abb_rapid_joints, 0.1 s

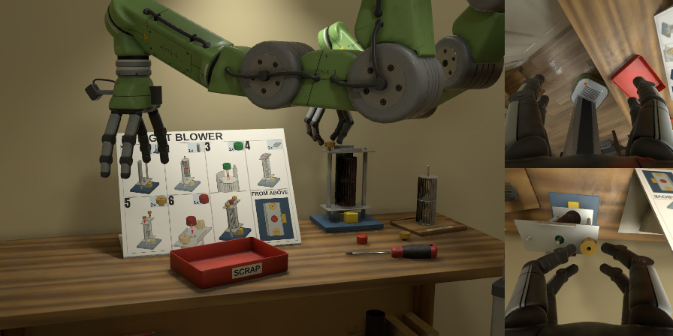R joints 20 31 22 67 120 146 38, 608 -393 1087, 13 -7 -99, 45 89 0, 36, tips 18 -26 146, 18 26 147, -18 25 146, -18 -25 146. L joints 11 -8 88 34 116 152 -138, 516 280 1113, 0 0 -100, 45 -89 0, 126, tips 18 74 147, 18 -74 147, -18 -74 147, -18 74 147. Torso joints 845. Base. Camera -372 916 1298, 68 -71 -18, -72 -69 0
T_ROB_R: MoveAbsJ [19.8,30.7,22.3,67.4,119.9,146.3,37.7], vmax, fine, tool0;
T_ROB_R: g_MoveTo 35.8;
T_ROB_R: Set_thumb [18.4,-25.7,146.2];
T_ROB_R: Set_index [18.4,26.0,146.7];
T_ROB_R: Set_middle [-18.4,25.4,146.3];
T_ROB_R: Set_ring [-18.4,-25.4,146.4];
T_ROB_L: MoveAbsJ [10.9,-8.0,88.3,34.3,116.3,152.5,-138.2], vmax, fine, tool0;
T_ROB_L: g_MoveTo 126.1;
T_ROB_L: Set_thumb [18.4,74.0,146.6];
T_ROB_L: Set_index [18.4,-74.1,146.5];
T_ROB_L: Set_middle [-18.4,-74.1,146.5];
T_ROB_L: Set_ring [-18.4,74.1,146.5];
Set_torso [845.1];
Set_base [0.0,0.0,0.0];

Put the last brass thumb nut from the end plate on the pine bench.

T_ROB_R: MoveAbsJ [18.9,32.6,19.5,68.2,113.2,149.5,61.2], vmax, fine, tool0;
T_ROB_R: g_MoveTo 35.3;
T_ROB_R: Set_thumb [18.4,-26.3,146.1];
T_ROB_R: Set_index [18.4,26.0,146.8];
T_ROB_R: Set_middle [-18.4,24.9,146.4];
T_ROB_R: Set_ring [-18.4,-25.4,146.3];
Set_base [0.1,0.0,0.0];
